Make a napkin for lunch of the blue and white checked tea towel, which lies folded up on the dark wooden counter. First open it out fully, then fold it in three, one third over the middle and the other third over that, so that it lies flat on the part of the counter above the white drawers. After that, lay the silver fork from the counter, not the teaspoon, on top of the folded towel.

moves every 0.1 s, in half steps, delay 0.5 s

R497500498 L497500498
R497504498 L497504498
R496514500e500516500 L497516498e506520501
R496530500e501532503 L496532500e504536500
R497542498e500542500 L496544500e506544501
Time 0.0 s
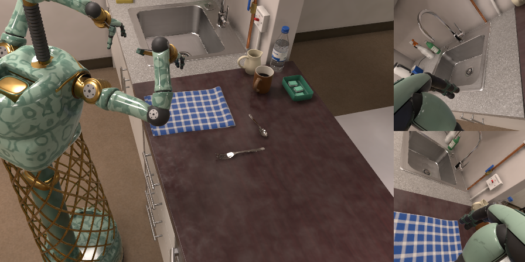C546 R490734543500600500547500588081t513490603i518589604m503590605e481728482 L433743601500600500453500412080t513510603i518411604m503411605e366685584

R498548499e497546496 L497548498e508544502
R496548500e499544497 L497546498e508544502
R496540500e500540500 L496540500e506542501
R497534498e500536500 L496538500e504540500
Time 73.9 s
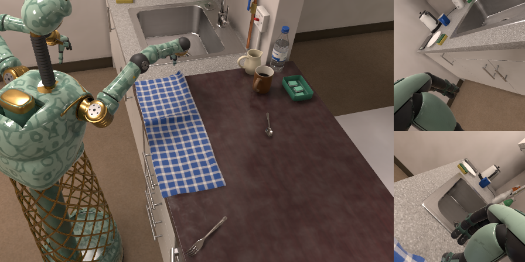C546 R489775616497599513476487596022t513522604i518556605m503557605e460732550 L376769610500600500486500401080t513510603i518411604m503411605e316724588

R530494402494508499500
R532496401494508499500
R531496403492508498500
R531494403491508500500
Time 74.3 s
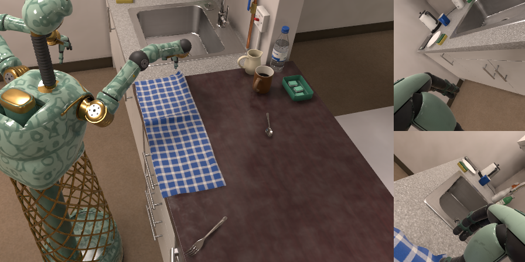C546 R491775608497599512478488597048t513509604i518570605m503571605e460725545 L376769610500600500486500401080t513510603i518411604m503411605e316724588

R531494400491508500500
R531494400492508498500
R531494400492508498500e513490457
R530494402491508500500e515494458
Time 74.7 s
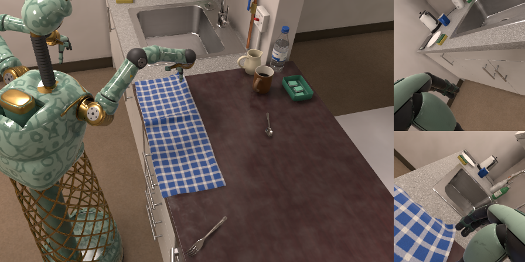C546 R498773587499600508484492598056t513505604i518574605m503573605e460715535 L377769609500600500485500401080t513510603i518411604m503411605e316724588

R523498401493510501500e508494470
R518502398496512500500e501494478
R511504398497514498500e499496486
R505508397497516498500e498498495
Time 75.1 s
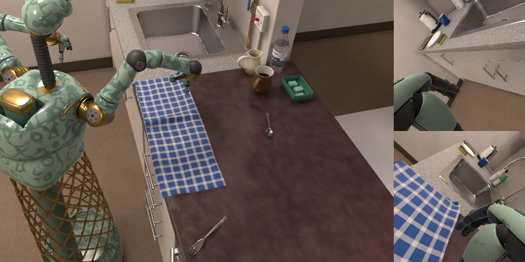C546 R505772565500600503490497599056t513505604i518574605m503573605e462711524 L377769609500600500485500401080t513510603i518411604m503411605e316724588

R503508396497516501500e505504498
R503508396497516501500e514510496
R503510396498518499500e518512492
R503508396497518498500e522514485
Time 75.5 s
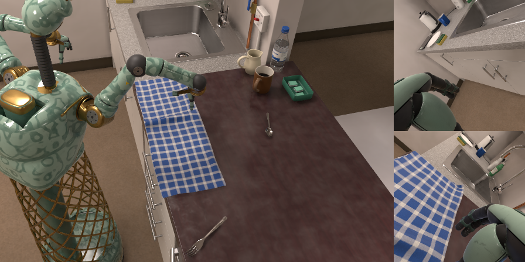C546 R509773543500600501499499600056t513505604i518574605m503573605e462709517 L377769609500600500486500401080t513510603i518411604m503411605e316724588

R503508396496516500500e526520478
R503508396497516501500e531526474
R502512398498516499500e532530467
R500520402498516499500e531534460
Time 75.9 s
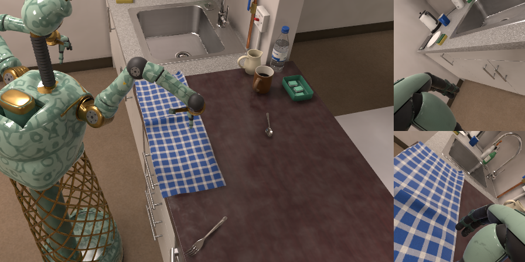C546 R510775521500600502512499599056t513505604i518574605m503573605e465711515 L377769609500600500486500401080t513510603i518411604m503411605e316724589

R498528405496514500500e529538457
R497536411496512500500e526540453
R496538429498510499500e523542463
R497534452e520538477
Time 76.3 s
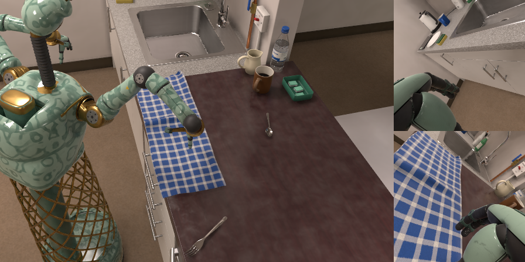C546 R511777498500600501524499597056t513505604i518574605m503573605e471716507 L377769609500600500485500401080t513510603i518411604m503411605e316724589

R497532473497502498500
R497532489
R497524498
hold
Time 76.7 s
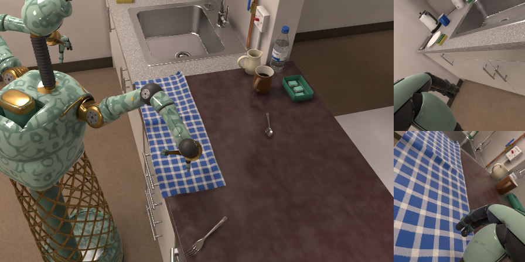C546 R510785480500600501533499594056t513505604i518574605m503573605e477725497 L377769609500600500485500401080t513510603i518411604m503411605e316724589

hold
hold
hold
hold
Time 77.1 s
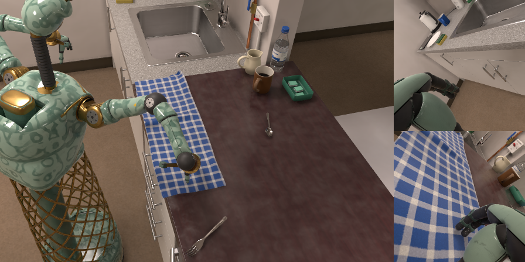C546 R510792476500600500534500594056t513505604i518574605m503573605e479729495 L377769609500600500486500401080t513510603i518411604m503411605e316724589

R497498501
hold
R497500501
R497500501
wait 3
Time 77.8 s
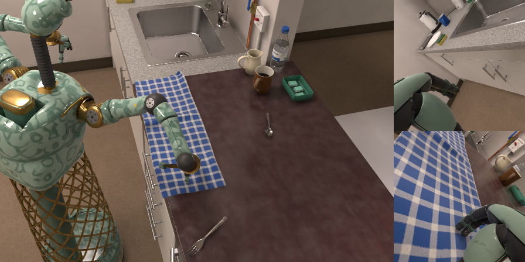C546 R510792476500600500534500594056t513505604i518574605m503573605e479729495 L377769609500600500486500401080t513510603i518411604m503411605e316724589

R498502499
R498504499
R497504496
R503506486
R509504475
R513504468499498502500
R516504468
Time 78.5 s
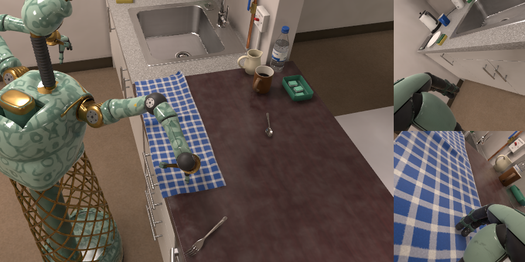C546 R510792477500600500534500594056t513505604i518574605m503573605e479729495 L377769609500600500486500401080t513510603i518411604m503411605e316724589

R516504468
R515506469498498499500
R508506482
Rm499498500
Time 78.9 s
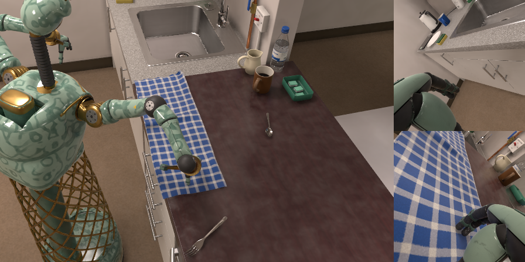C546 R512792474500600500533500594057t513505604i518574605m504575605e479733491 L376769610500600500486500401080t513510603i518411604m503411605e316724589

Ri500499500m499497501
hold
R499506493499502502500
R497506480
